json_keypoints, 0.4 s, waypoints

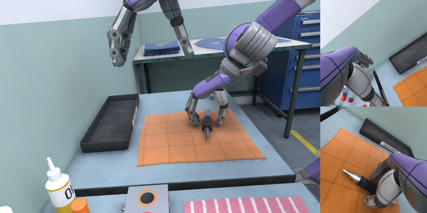R 470 5 819, 0 0 -100, 98 -21 0, 42, tips 15 18 124, 21 75 126, 4 75 125, -12 76 122. L 585 136 1031, 0 0 -100, -100 0 0, 96, tips 15 12 123, 21 -106 124, 4 -106 125, -13 -107 122. Base. Camera 564 499 1096, 5 -91 -41, -100 -2 -9
{"right": {"points": [469.8, 5.2, 938.7, 439.4, 11.4, 818.7, 499.6, -1.4, 818.6], "thumb": [15.4, 18.4, 124.3], "index": [21.1, 75.2, 125.6], "middle": [3.6, 74.6, 125.1], "ring": [-12.4, 75.9, 121.5]}, "left": {"points": [585.1, 135.7, 1150.7, 527.1, 135.7, 1030.7, 643.1, 135.7, 1030.7], "thumb": [15.0, 12.0, 123.1], "index": [21.1, -105.7, 124.2], "middle": [4.0, -106.2, 125.3], "ring": [-12.5, -106.9, 121.5]}, "base": [0.0, 0.0, 0.000]}

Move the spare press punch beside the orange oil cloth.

{"right": {"points": [469.2, 5.6, 938.2, 448.2, 9.6, 818.3, 489.6, 0.8, 818.2], "thumb": [15.4, 30.3, 124.3], "index": [21.1, 63.2, 125.6], "middle": [3.6, 63.6, 125.1], "ring": [-12.4, 64.9, 121.6]}, "left": {"points": [585.1, 135.7, 1150.8, 527.1, 135.8, 1030.8, 643.1, 135.7, 1030.7]}, "base": [0.0, -0.1, 0.000]}
